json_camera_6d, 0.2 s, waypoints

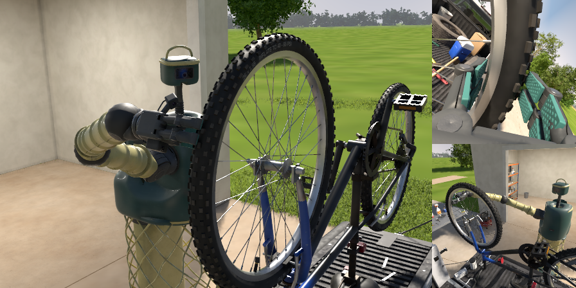R -26 -17 902, 79 14 -59, -55 -24 -80, 60. Camera 1037, -2 -97 -25
{"arm": {"position": [-0.026, -0.017, 0.902], "rotation": [0.260, -0.959, 0.116, -0.548, -0.245, -0.800], "gripper": 0.060}}

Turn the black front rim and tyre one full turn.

{"arm": {"position": [-0.025, -0.018, 0.900], "rotation": [0.237, -0.966, 0.104, -0.551, -0.222, -0.804], "gripper": 0.056}}
